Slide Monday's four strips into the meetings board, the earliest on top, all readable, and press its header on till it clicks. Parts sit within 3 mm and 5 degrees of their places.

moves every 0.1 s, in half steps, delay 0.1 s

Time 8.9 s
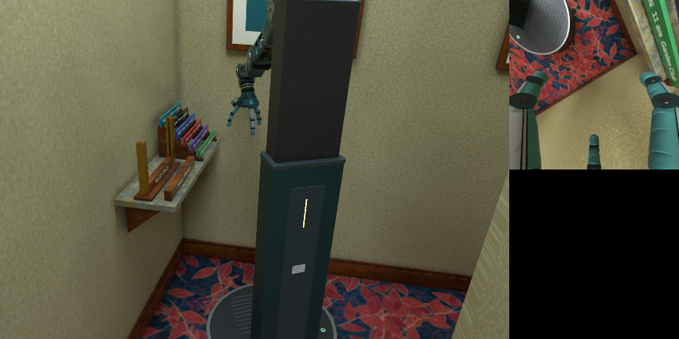C525 R498655692500600500467500594148t500416653i573542653m427542653e508572650

hold
R497500499499494503500t500506500i495497500m505497500
R493502499498484505500t500512500i490494500m510494500
R486504499498470508500t500511500i490494500m510494500
R480504497498456513500t500509500i491495500m509495500
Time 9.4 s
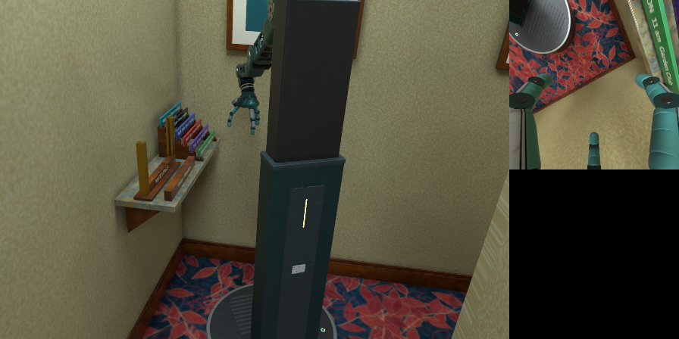C525 R496655691497600499457500590131t500426653i564537653m436537653e508571650

R477504495495444516500t500506500i491495500m509495500
R476506490494438517500t500505500i491495500m509495500
R475502488494436517500t500505500i491495500m509495500
R477502487493436516500t500507500i491495500m509495500
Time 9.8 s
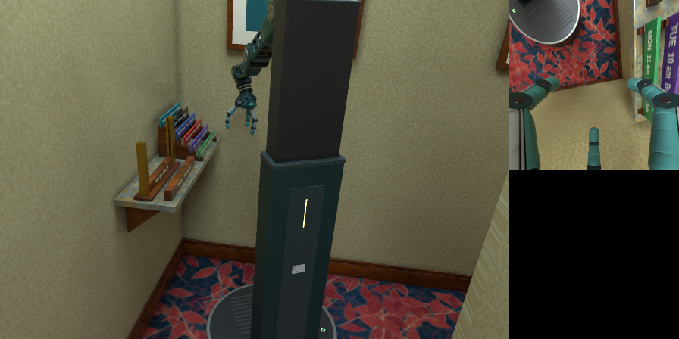C525 R491656690487599491424495565110t500434653i553531653m447531653e505571649

R477498487493434516500t500508500i491495500m509495500
R475496491493434516500t500508500i490494500m510494500
R475496491494434515500t500508500i490494500m510494500
R472492495496434514500t500508500i490494500m510494500
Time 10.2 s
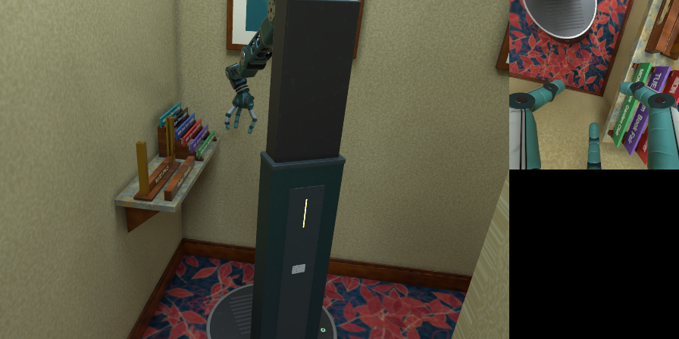C525 R486655687483596479404488524086t500444653i542524653m458524653e501572647

R471492493499434514500t500508500i490494500m510494500
R468490495501434515500t500509500i489494500m511494500
R466490489506434515500t500512500i489494500m511494500
R465484487509436516500t500512500i489493500m511493500
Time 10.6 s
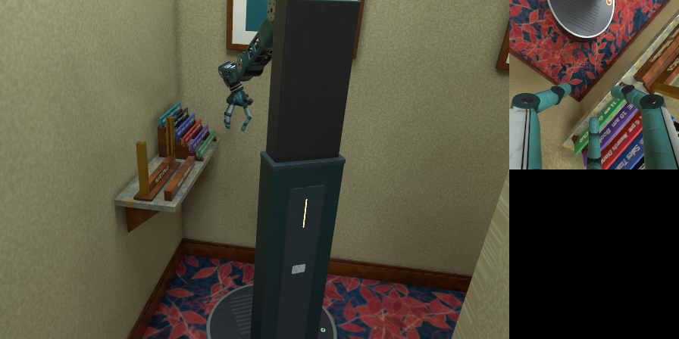C525 R480653686485595472405478478060t500455653i530517653m470517653e499580640

R468482479512436518500t500513500i489494500m511494500
R472480470515436519500t500513499i494497499m506497499
R476480461518438520500t500513499i495497499m505497499
R479478457519438522500t500504499i494496498m506496498
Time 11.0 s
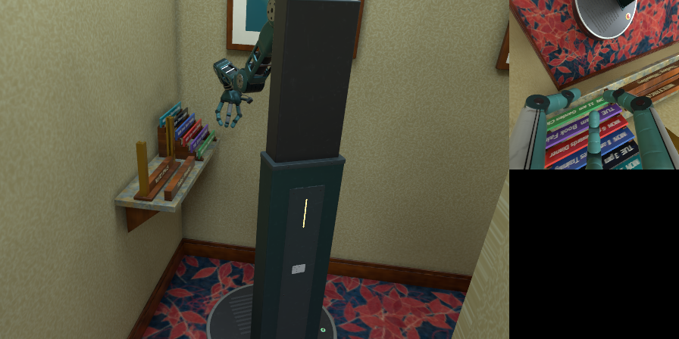C525 R474649680485596475428472437034t500471652i521512652m479512652e502593626

R483480457520438521500t500512495i481489491m519489491
R486484458520440521500t500503500i500500501m500500501
R485486460522440520500i505503502m495503502
R485486460525440521500t500499503
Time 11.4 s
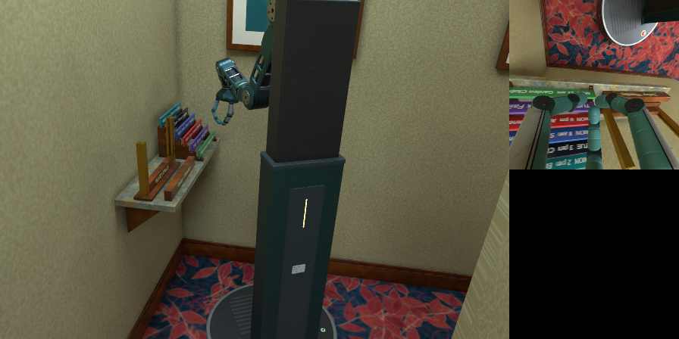C525 R471646672481597482466477409021t500477651i515508651m485508651e509602611

R482486462528442521500
R480486463528444521500
R477484467530446522500
R475482471532450521500
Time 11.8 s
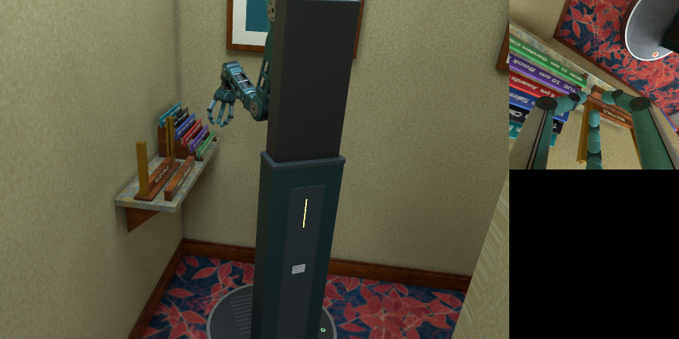C525 R466643665472596493507495400028t500478653i519511652m481511652e517607598

R477482474530460522500
R480482479527468520500
R486486487522478515500
R489490492515484510500
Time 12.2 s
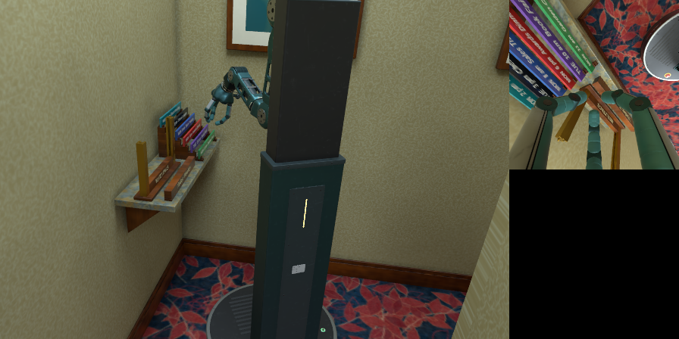C525 R462639661461592504531517406028t500478653i519511652m481511652e523609589

R492496498508492507500
hold
hold
R500500500500500500500
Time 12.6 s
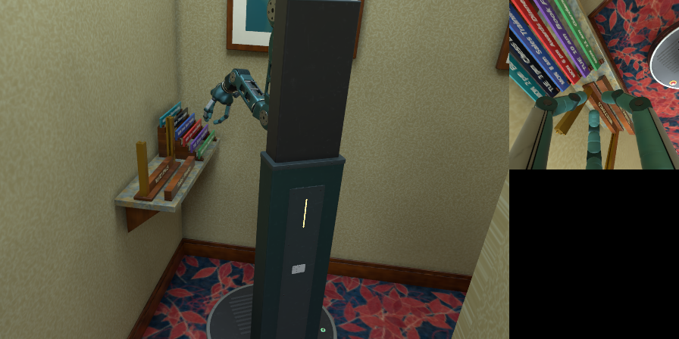C525 R461638660458591506533521408028t500478653i519511652m481511652e524609587

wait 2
R497500499500498500500 B500500499
B500500497
R497500499 B500500495
R498500496 B500500494
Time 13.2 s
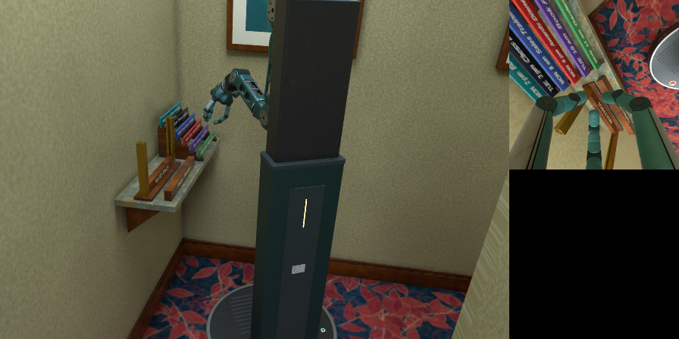C525 R461638661458591505534521408028t500478653i519511652m481511652e524609588

R495500496500498500500 B500500492
R493500495 B500500491
R492500493500498500500 B500500490
R489500493500496500500 B500500489
